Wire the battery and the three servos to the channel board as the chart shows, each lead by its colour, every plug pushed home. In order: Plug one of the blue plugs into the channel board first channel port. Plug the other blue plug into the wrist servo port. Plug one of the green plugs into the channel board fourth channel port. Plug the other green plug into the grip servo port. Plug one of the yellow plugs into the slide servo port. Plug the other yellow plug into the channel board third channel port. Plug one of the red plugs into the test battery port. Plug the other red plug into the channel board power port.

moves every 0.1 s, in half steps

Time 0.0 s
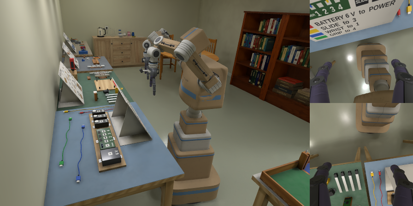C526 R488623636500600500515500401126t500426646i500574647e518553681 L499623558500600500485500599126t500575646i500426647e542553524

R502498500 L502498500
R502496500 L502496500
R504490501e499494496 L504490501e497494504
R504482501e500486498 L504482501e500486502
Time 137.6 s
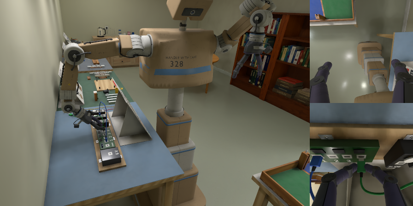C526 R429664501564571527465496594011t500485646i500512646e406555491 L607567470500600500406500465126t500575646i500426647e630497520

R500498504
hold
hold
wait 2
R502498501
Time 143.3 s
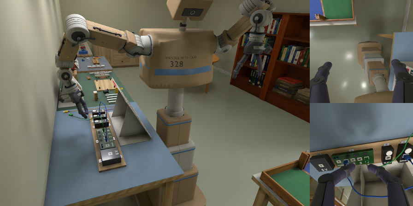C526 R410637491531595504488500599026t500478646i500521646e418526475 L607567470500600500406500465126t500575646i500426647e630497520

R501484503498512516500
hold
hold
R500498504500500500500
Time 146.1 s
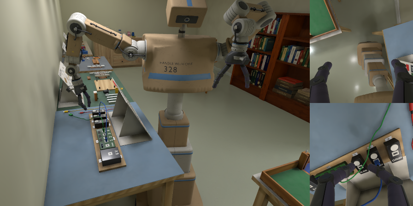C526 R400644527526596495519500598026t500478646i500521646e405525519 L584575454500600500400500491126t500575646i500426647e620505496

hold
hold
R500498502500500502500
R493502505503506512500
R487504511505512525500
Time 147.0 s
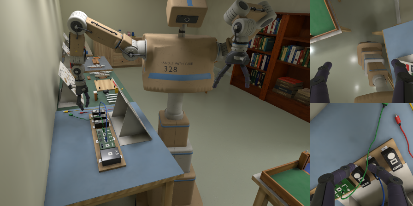C526 R394646530502600500531500595026t500478646i500521646e406523517 L584575454500600500400500491126t500575646i500426647e620505496

R480512520511514531500
R480512520511516531500
R480514518511516529500
R480514518513516530500
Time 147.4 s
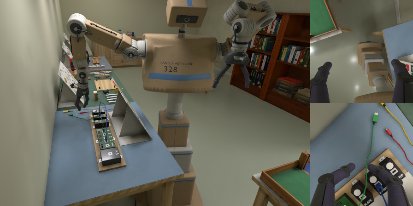C526 R389649534481598509541500591026t500478646i500521646e405526516 L584575454500600500400500491126t500575646i500426647e620505496

R482514520515516530500
R479516524515516530500
R479518526515514528500
R477522530517514528500
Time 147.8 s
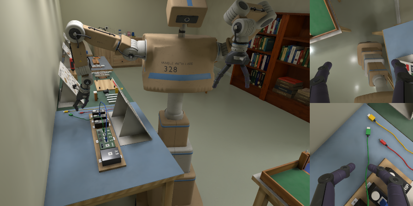C526 R384653539464591521551500586026t500478646i500521646e402534514 L584575454500600500400500491126t500575646i500426647e620505496

R475524529519516528500
R473524527517516528500
R477522524515514524500
R486514517512510517500
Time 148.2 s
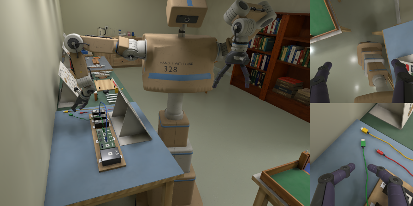C526 R378658544452580536559500580026t500478646i500521646e398548517 L584575454500600500400500491126t500575646i500426647e620505496

R495506511
R499500506
hold
R502498502500500502500
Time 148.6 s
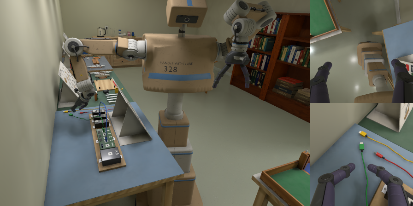C526 R377659545449577539561500579026t500478646i500521646e397552519 L584575454500600500400500491126t500575646i500426647e620505496

R502498502
hold
R498498504
R482510516502498502500
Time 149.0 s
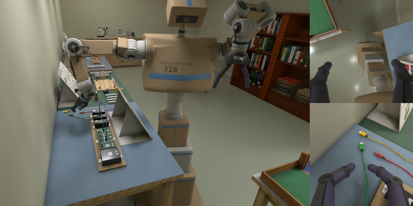C526 R377659545449577539561501579026t500478646i500521646e397553520 L584575454500600500400500491126t500575646i500426647e620505496

R464524530504494504500
R453534539505492507500
R453532539505492507500
R457532540503492506500
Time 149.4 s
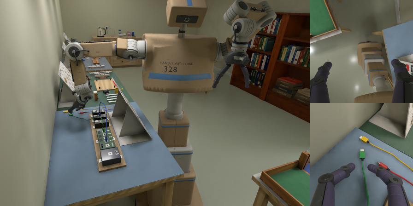C526 R368666552445573540558500582026t500478646i500521646e396559524 L584575454500600500400500491126t500575646i500426647e620505496

R459532542503492508500
R466524534503492506500
R473516523502494504500
R487506513
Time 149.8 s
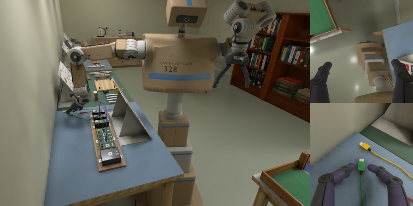C526 R361672558440570538554500584026t500478646i500521646e396566529 L584575454500600500400500491126t500575646i500426647e620505496

R497500506
hold
hold
R502504502
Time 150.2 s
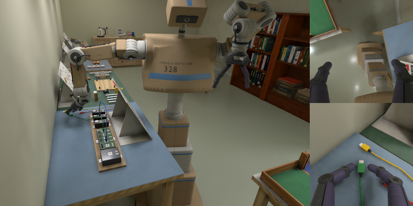C526 R360672559439570538553500585026t500478646i500521646e396566530 L584575454500600500400500491126t500575646i500426647e620505496

R502510502
R502514500
R502512500
R500510500
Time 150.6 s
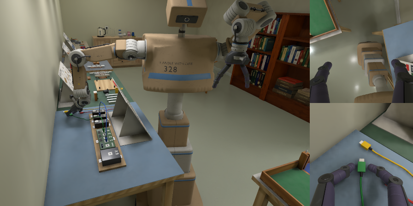C526 R360675559439570538553500585026t500478646i500521646e396569531 L584575454500600500400500491126t500575646i500426647e620505496

R500506500
R502502500
Rt500499500
hold
Rt500498500
Rt500504500i500496500
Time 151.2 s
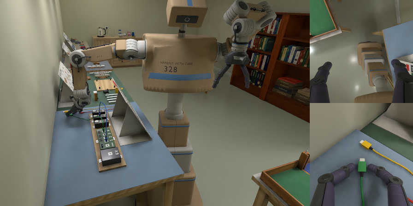C526 R360676559439569538553500585026t500479646i500521646e397570532 L584575454500600500400500491126t500575646i500426647e620505496

hold
hold
Rt500505500i500496500
Rt500505500i500496501
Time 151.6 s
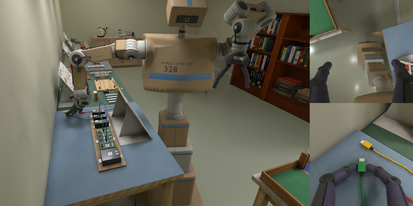C526 R360676558439569538553501585020t500481646i500518646e397570532 L584575454500600500400500491126t500575646i500426647e620505496

Rt500505500
Rt500506499i500496500
Rt500507499
Rt500506498i500492497
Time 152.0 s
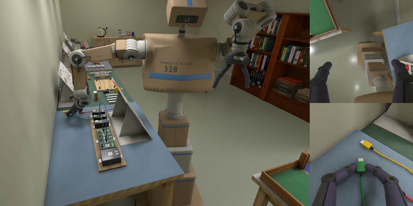C526 R360675558439569538553501585015t500483647i500515647e397570532 L584575454500600500400500491126t500575646i500426647e620505496

Rt500513495i500482492
Rt500519491i500472486
Rt500521490i500472485
Ri500473486
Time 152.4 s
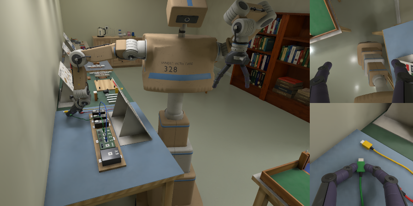C526 R360676558439569538553501585012t500484646i500513646e397570532 L584575454500600500400500491126t500575646i500426647e620505496

hold
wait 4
R506494505t500519491i500475487
R506484505t500518492i500476488
R508470501t500517492i500477489
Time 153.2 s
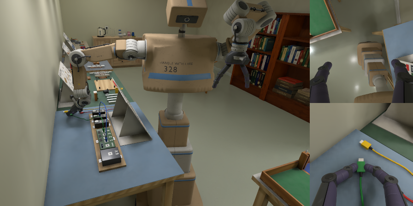C526 R360675559439570538553500585012t500485646i500513646e396569531 L584575454500600500400500491126t500575646i500426647e620505496

R514462500t500512496i500484494
R512470501t500507497i500490496
R506484503
Ri500490496
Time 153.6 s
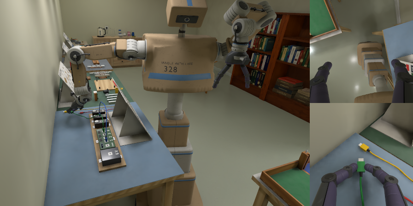C526 R362670558439570538553500585013t500484646i500514647e396564528 L584575454500600500400500491126t500575646i500426647e620505496

hold
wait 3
R502498502
hold
R500498502
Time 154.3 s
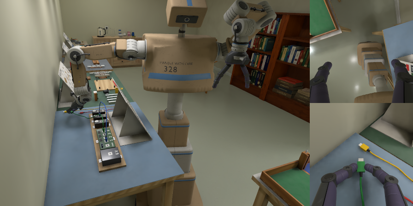C526 R362670558439570538553500585013t500484646i500514646e396564528 L584575454500600500400500491126t500575646i500426647e620505496

hold
hold
hold
R510488501493496489500
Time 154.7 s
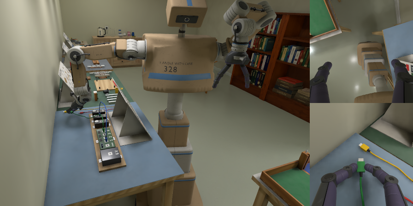C526 R362670558440570538553500585013t500484646i500514646e396564528 L584575454500600500400500491126t500575646i500426647e620505496

R520480502486494478500
R526476505483492472500t500508497i500489496
R526476505483492470500t500510496i500487495
R524478505483492470500t500511496i500485494
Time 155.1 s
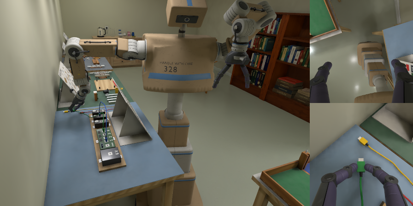C526 R366666558452584526549500587013t500484646i500514646e397554520 L584575454500600500400500491126t500575646i500426647e620505496

R522480502483490468500t500513495i500483493
R520482502483490468500t500514495i500481492
R520484502483490470500t500515494i500479491e499490506
R520488504485490470500i500479490
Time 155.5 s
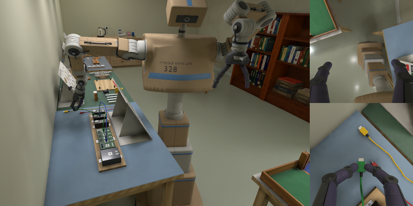C526 R371663558470594514543500590012t500485646i500514646e397550518 L584575454500600500400500491126t500575646i500426647e620505496

R520494504485490468500
R518496504485490468500
R518496502485490468500
R518496502487490468500
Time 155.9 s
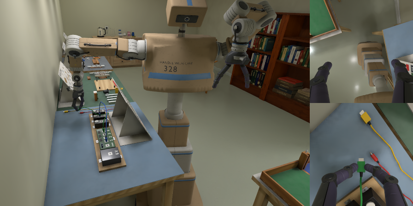C526 R375663558491600504536500593012t500485646i500514646e397552522 L584575454500600500400500491126t500575646i500426647e620505496

R518498502489490469500t500512495i500482492
R518498502489490469500t500508497i500488496
R518498502489490469500t500506498i500490497
R516496504489490469500
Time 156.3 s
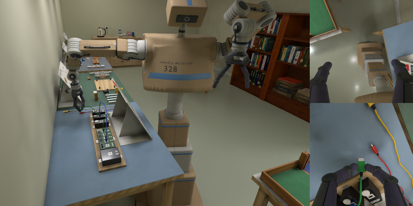C526 R379663557513599497529499596013t500485646i500514647e396556527 L584575454500600500400500491126t500575646i500426647e620505496

R514498504489490469500
R516498502490490467500i500489496
R518500502492490467500t500507497
R520500500491490469500
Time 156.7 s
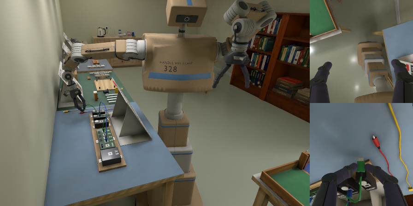C526 R382663557536593492522499597013t500484646i500514647e396564538 L584575454500600500400500491126t500575646i500426647e620505496

R525502497493490469500
R520502502495490473500t500508497i500488495
R509498511498490482500t500509496i500486494
R509498511496492481500t500511496i500483493
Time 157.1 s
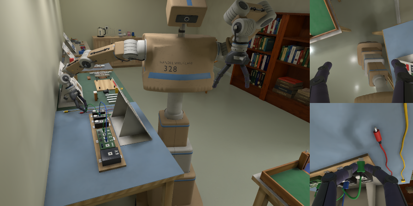C526 R385664558552585493515499599012t500485646i500514646e402577556 L584575454500600500400500491126t500575646i500426647e620505496

R518508502497490473500t500513495i500482492
R524518501497488470500t500511496i500484493
R525518497497488473500t500512495i500482492
R519512494498492482500t500513494i500480491
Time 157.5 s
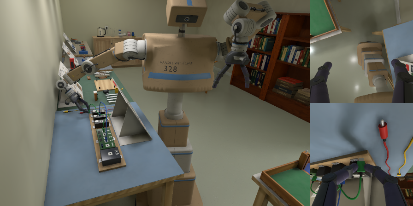C526 R390667558567574495509499600012t500485646i500513646e406587555 L584575454500600500400500491126t500575646i500426647e620505496

R510504497499494490500t500514494i500479490
R504500498
Rt500512495i500482492
Rt500508497i500489495
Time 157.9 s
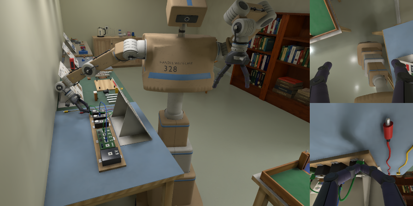C526 R391668558570572496507499600000t500492643i500504643e406590553 L584575454500600500400500491126t500575646i500426647e620505496

Ri500498500
Rt500499503i500503504
hold
Rt500501502i500500503
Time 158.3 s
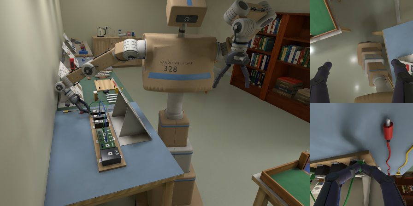C526 R391668558569572496507499600000t500491646i500507646e406590552 L584575454500600500400500491126t500575646i500426647e620505496

Rt500504500i500497501
Rt500504498i500495498
Rt500510496i500487494
Rt500515493i500479489
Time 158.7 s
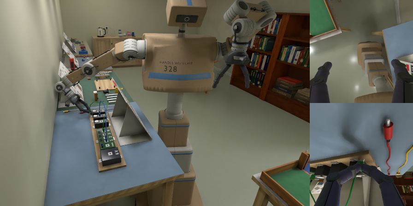C526 R391668558569572496507499600000t500493646i500505646e406590552 L584575454500600500400500491126t500575646i500426647e620505496

Rt500515493i500479489
hold
hold
hold
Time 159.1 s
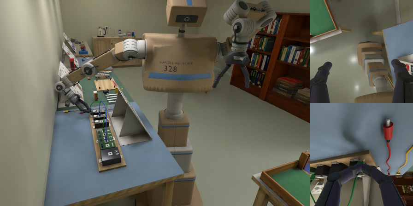C526 R391668558569572496507499600000t500494645i500505646e406590552 L584575454500600500400500491126t500575646i500426647e620505496

R502498496506490501500t500512494i500481490
R503498490514478500500t500503497i500493495
R501498488518470500500t500490500i500508499
R501496490518470502500t500484500i500516500
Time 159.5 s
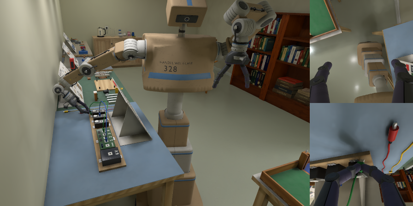C526 R391668556569571514491490599001t500490645i500507645e404588548 L584575454500600500400500491126t500575646i500426647e620505496

R501498490518470504500t500486501i500516501
R501498490518472504500
R501498492516478504500
R503496494510484501500
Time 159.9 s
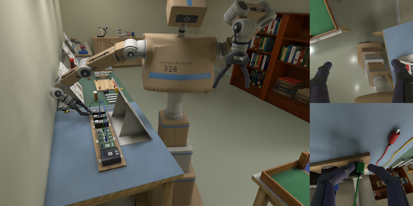C526 R390669554563570533475478594026t500478646i500521646e402587540 L584575454500600500400500491126t500575646i500426647e620505496

R504496498506490501500
hold
hold
hold
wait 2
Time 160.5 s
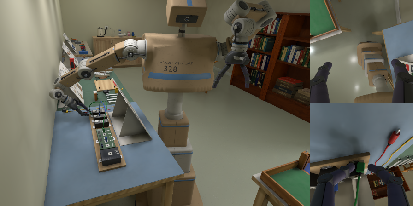C526 R390669554562570536472476593027t500478646i500522646e403588539 L584575454500600500400500491126t500575646i500426647e620505496

R506496503
hold
hold
hold
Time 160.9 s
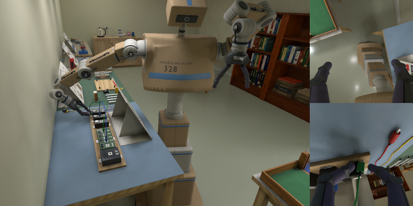C526 R391669554562570536472476593027t500478646i500522646e403588539 L584575454500600500400500491126t500575646i500426647e620505496

R510498503504492502500
R516502504506484503500
R520502504506484503500
R518498504504488500500
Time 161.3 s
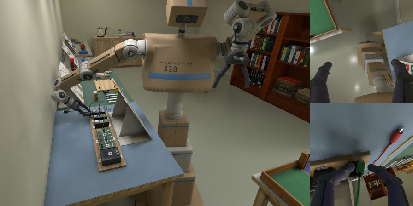C526 R393669555557569544464473589027t500478646i500522646e404590539 L584575454500600500400500491126t500575646i500426647e620505496

R516498504
R511498505
hold
hold
hold
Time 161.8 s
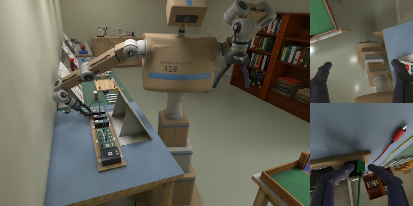C526 R394670555556569546462472588027t500478646i500522646e405592539 L584575454500600500400500491126t500575646i500426647e620505496

Rt500505500i500496500
hold
Rt500505500i500496500
Rt500505500i500496500
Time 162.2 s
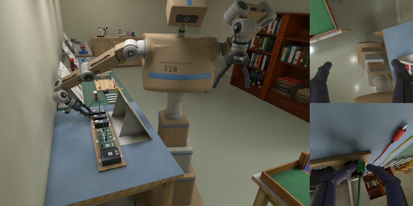C526 R394670555556569545462472588019t500482646i500518646e405592539 L584575454500600500400500491126t500575646i500426647e620505496

Rt500505500i500496500
Rt500505500i500496500
Rt500503499i500496499
Rt500509496i500486494
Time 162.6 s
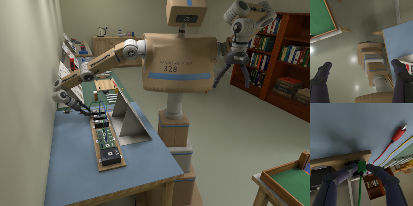C526 R394670555556569545462472588015t500485646i500517647e405592539 L584575454500600500400500491126t500575646i500426647e620505496

Rt500515493i500477489
Rt500511495i500482492
Rt500506497i500489496
R504496502
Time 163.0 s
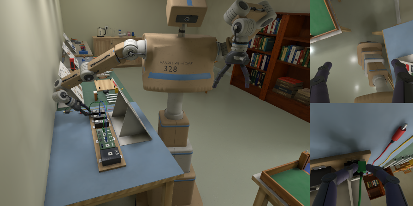C526 R394670555556569546462472588013t500486645i500515646e405592539 L584575454500600500400500491126t500575646i500426647e620505496

hold
hold
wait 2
R502486502496500502500
R502478500490500499500e486478498
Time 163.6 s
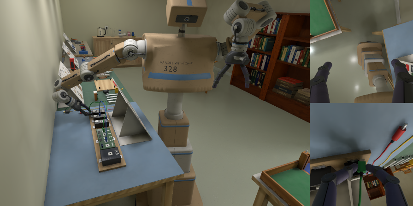C526 R394669555556569545462473589013t500485645i500515646e405591540 L584575454500600500400500491126t500575646i500426647e620505496

R502476498486498496500e478462479
R500472500484500498500e472446461
R494466501482506502500t500509497i500486495e474442459
R494472503486508502500t500511496i500483493
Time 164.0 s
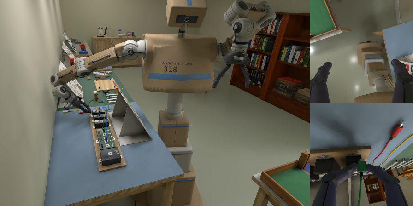C526 R393664555557574537463483591013t500486645i500515646e400582534 L584575454500600500400500491126t500575646i500426647e620505496

R502486504494504501500t500509497i500486495
Rt500507498i500489496
hold
R504496500
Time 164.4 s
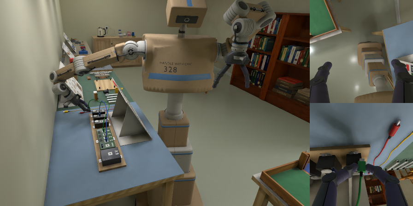C526 R393663555557575534464485592013t500485646i500515646e399580534 L584575454500600500400500491126t500575646i500426647e620505496

Rt500507497
R502494504500502502500
R494492515493512505500
R489486525489522509500
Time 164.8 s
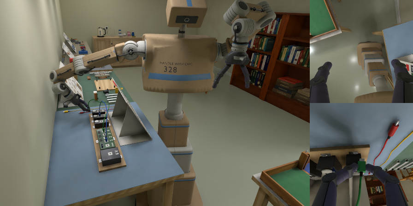C526 R392663556557576531468486594013t500485646i500515646e399579534 L584575454500600500400500491126t500575646i500426647e620505496

R489484527489524511500t500508497i500488495e485446504
R491484523489520513500t500510496i500485494
R496484518489514511500t500508497i500488495e493462507
R499484512489512511500t500507497i500489496
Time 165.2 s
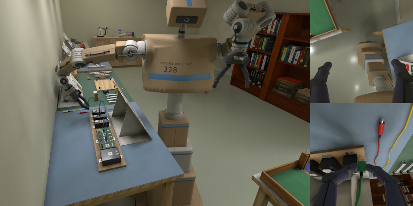C526 R390660559555582516483492598013t500486646i500515646e396569535 L584575454500600500400500491126t500575646i500426647e620505496

R504486504491508509500
R512488499491504507500
R525486497493500505500
R537486494494496501500t500508497i500488495
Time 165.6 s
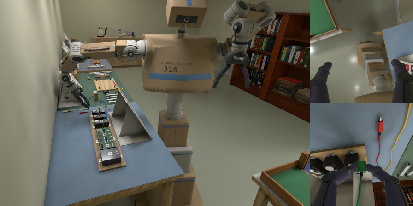C526 R391658559551586509487497599013t500485645i500515646e395560532 L584575454500600500400500491126t500575646i500426647e620505496

R550488487496490498500t500510496i500485494
R556490486496486496500t500512495i500482492
R568488485497484490500t500513494i500480491
R566490489499482488500t500515493i500477489
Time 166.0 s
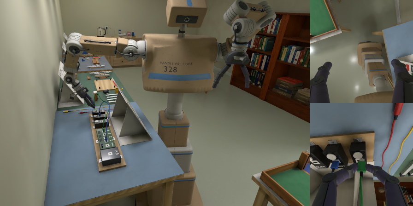C526 R403656556553584510478501598012t500486645i500515646e396549528 L584575454500600500400500491126t500575646i500426647e620505496

R543502495t500516493i500475488
R516510498
R502510502t500513494i500479490
Rt500508497i500486494
